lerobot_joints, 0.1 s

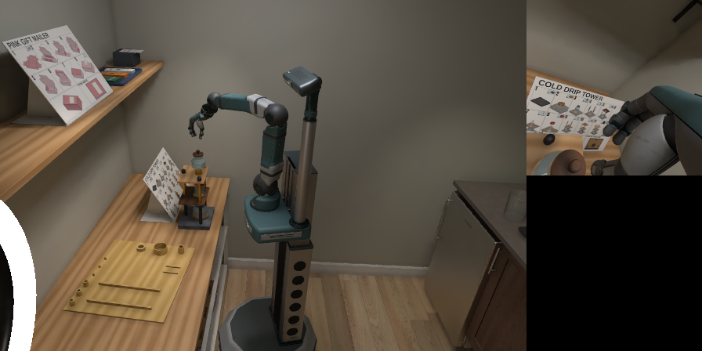R joints 51 -13 111 43 -1, 348 -328 507, 0 -3 -100, 65 -76 2, 30, tips 15 24 124, 24 69 125, 6 70 126. Torso joints 706. Base. Camera 416 1514 1252, -20 -86 -47, -98 20 4
{"j1.pos": 50.5, "j2.pos": -12.7, "j3.pos": 111.2, "j4.pos": 43.2, "j5.pos": -1.3, "grip.pos": 32, "thumb_x.pos": 15.2, "thumb_y.pos": 24.1, "thumb_z.pos": 124.3, "index_x.pos": 23.6, "index_y.pos": 69.1, "index_z.pos": 125.2, "middle_x.pos": 6.0, "middle_y.pos": 69.7, "middle_z.pos": 125.5, "t1.pos": 706.3, "forward.pos": 0.0, "left.pos": 0.0, "turn_left.pos": 0.0}

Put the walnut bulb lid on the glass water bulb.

{"done": true}
